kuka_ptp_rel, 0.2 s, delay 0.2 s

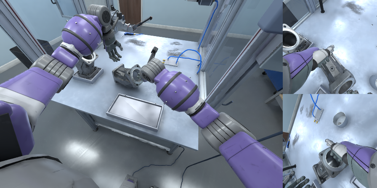R joints 58 -1 -62 82 23 -63 158, 519 217 161, 37 89 -26, 47 -42 -77, 0, tips 65 96 80, 23 80 105, 5 84 111, -13 78 106. L joints 67 39 -33 69 54 -100 79, 554 301 191, -5 -61 -79, -42 -71 57, 0, tips 64 -96 79, 23 -80 104, 5 -84 111, -13 -78 106. Torso joints 541. Camera 74 25 530, 60 21 -77, 33 -94 0

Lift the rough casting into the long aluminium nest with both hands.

R: PTP_REL {A1 2.25, A2 -0.92, A3 -2.40, A4 -1.92, A5 0.65, A6 -0.98, A7 -0.33}
L: PTP_REL {A1 1.16, A2 -1.91, A3 1.52, A4 -13.05, A5 2.60, A6 5.62, A7 -11.56}
